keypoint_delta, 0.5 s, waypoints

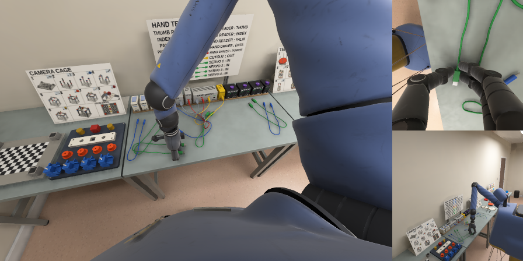R -100 592 325, 0 100 4, -10 -4 99, 9, tips 0 -19 176, 15 10 178, -15 16 178. Base. Head -12 52. Camera 614, 0 79 61, 100 0 0

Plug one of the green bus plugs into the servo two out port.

R500503500500499511501500492t500507498i500491497m500494498 B500500500
